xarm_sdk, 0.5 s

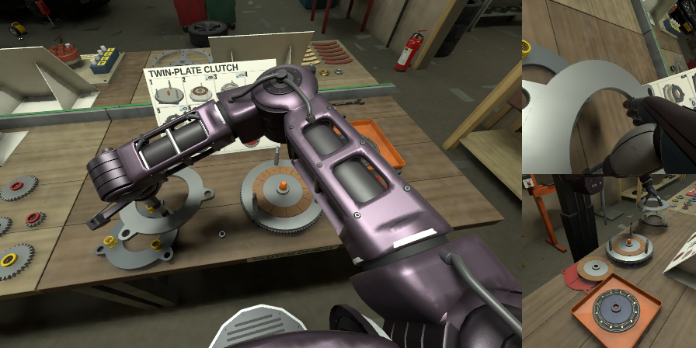R 422 141 997, -9 -28 -96, 90 40 -20, 81, tips 22 -2 106, 15 115 88, -1 117 97, -15 109 95, -32 103 71. Base. Head -13 52. Camera 126 -17 1432, 60 -14 -79, -23 -97 0
arm.set_servo_cartesian([422.0, 140.9, 996.9, -168.4, 12.4, 116.3])
arm.set_gripper_position(850)
arm.move_thumb(21.6, -2.1, 105.5)
arm.move_index(14.5, 114.5, 87.9)
arm.move_middle(-1.3, 117.3, 97.5)
arm.move_ring(-14.5, 108.7, 94.9)
arm.move_little(-32.1, 103.3, 71.3)
base.move(0.0, 0.0, 0.0)
head.move(-13.2, 52.0)

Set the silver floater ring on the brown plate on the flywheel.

arm.set_servo_cartesian([422.2, 132.9, 1001.3, -168.8, 12.5, 116.3])
arm.move_thumb(23.8, -31.3, 91.1)
arm.move_index(17.4, 121.2, 80.6)
arm.move_middle(-3.6, 125.0, 89.8)
arm.move_ring(-18.8, 114.6, 89.4)
base.move(0.0, -0.1, 0.0)
